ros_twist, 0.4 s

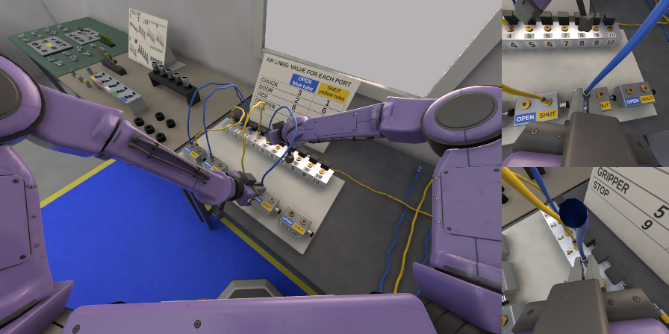R 671 -97 955, 64 30 -70, 43 -90 0, 11. L 431 -40 956, 39 -59 -71, -84 -54 -1, 11. Base. Camera 124 -3 1486, 60 -2 -80, -3 -100 0

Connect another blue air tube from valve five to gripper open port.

right_twist: {linear: {x: 0.004, y: -0.007, z: -0.022}, angular: {x: 0.00, y: 0.00, z: 0.00}}
right_gripper: {position: 0.000}
left_twist: {linear: {x: 0.003, y: 0.000, z: -0.026}, angular: {x: 0.00, y: 0.00, z: 0.00}}
left_gripper: {position: 0.000}
cmd_vel: {linear: {x: 0.000, y: 0.000}, angular: {z: 0.000}}
